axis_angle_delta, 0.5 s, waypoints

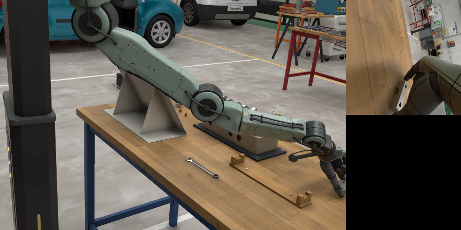R 839 -342 880, 35 -43 -83, 78 63 0, 63, tips 19 1 149, 20 112 150, 8 52 90, -13 49 80. Base. Camera -232 -1195 1549, 41 84 -35, 91 -42 7

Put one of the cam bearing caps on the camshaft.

position: -0.2 -0.1 -0.1; gripper: 4.9; thumb: 0.0 1.0 0.0; index: 0.0 -0.9 0.0; middle: 0.0 -0.1 0.0; ring: 0.0 0.0 0.0
base: 0.0 0.0 0.0
